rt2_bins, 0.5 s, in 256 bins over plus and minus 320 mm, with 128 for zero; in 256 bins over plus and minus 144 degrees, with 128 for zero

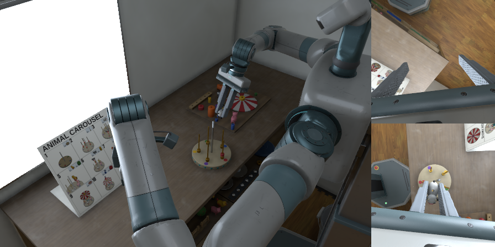R 434 -109 1003, 13 31 -94, 93 -37 1, 25. L 384 481 1154, 0 0 -100, -55 83 0, 128. Base. Camera 19 877 1818, 39 -67 -63, -86 -50 -1

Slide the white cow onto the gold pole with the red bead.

0 121 135 96 128 128 134 223 128 128 128 128 128 128 0 128 128 128
